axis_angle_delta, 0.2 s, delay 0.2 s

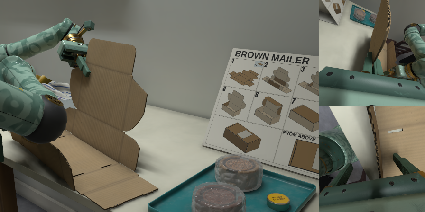R 345 104 796, -2 0 -100, 97 25 -2, 109. L 557 171 977, 4 -87 -49, -96 -18 23, 3. Base. Camera 220 -890 1196, 46 84 -28, 88 -47 0

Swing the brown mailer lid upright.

right position: -0.1 -0.1 -0.7; rotation: -0.29 0.96 0.03 2.0; gripper: 11.0
left position: -1.4 -0.2 0.2; rotation: 0.13 -0.99 0.00 3.2; gripper: 0.0
base: 0.0 0.0 0.0
